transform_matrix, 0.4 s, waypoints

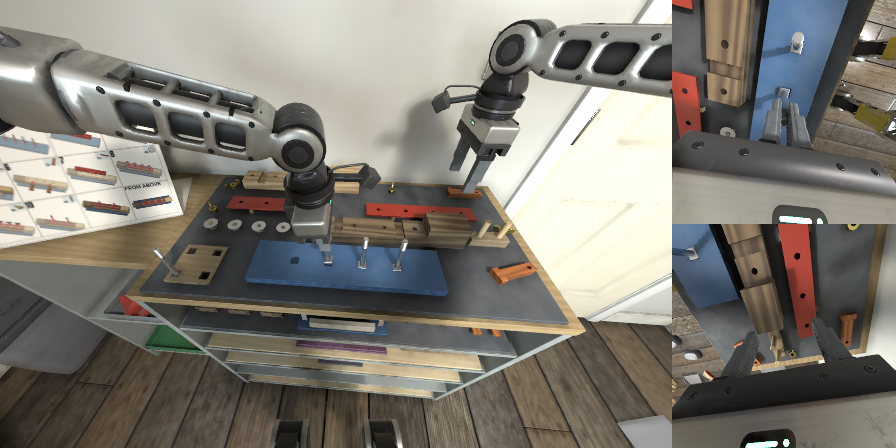R 519 -262 164, 0 0 -100, 100 -7 0, 70. L 395 20 101, 10 -11 -99, -99 7 -11, 9. Base. Head 0 45. Camera 121 0 421, 71 0 -71, 0 -100 0
right matrix: 0.069 0.998 0.000 0.519 0.998 -0.069 0.004 -0.262 0.004 0.000 -1.000 0.164; gripper: 0.070
left matrix: -0.085 -0.991 0.099 0.395 -0.991 0.074 -0.113 0.020 0.104 -0.108 -0.989 0.101; gripper: 0.009
base: 0.000 0.000 0.000
head: -0.001 0.786

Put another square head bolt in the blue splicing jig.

left matrix: -0.084 -0.993 0.088 0.393 -0.992 0.076 -0.097 0.023 0.090 -0.096 -0.991 0.097; gripper: 0.000
